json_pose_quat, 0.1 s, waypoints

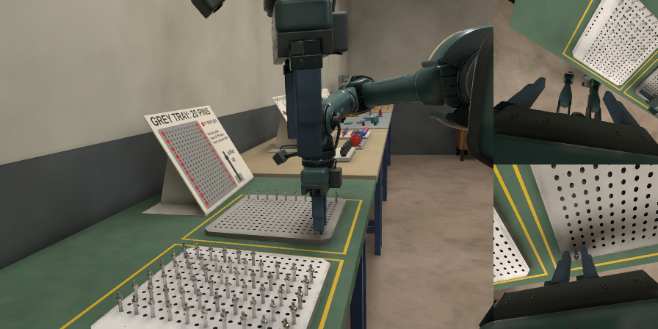R 331 -243 38, 0 0 -100, -32 -95 0, 20. L 397 126 268, 0 0 -100, 0 -100 0, 110. Base. Camera 436 520 319, 5 -98 -19, -100 -4 -7
{"right": {"position": [0.331, -0.243, 0.038], "rotation": [0.000, -0.987, 0.162, 0.002], "gripper": 0.020}, "left": {"position": [0.397, 0.126, 0.268], "rotation": [0.000, 1.000, 0.001, 0.000], "gripper": 0.110}, "base": [0.000, 0.000, 0.000]}

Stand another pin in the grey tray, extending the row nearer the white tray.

{"right": {"position": [0.334, -0.241, 0.061], "rotation": [0.000, -0.986, 0.166, 0.001]}}
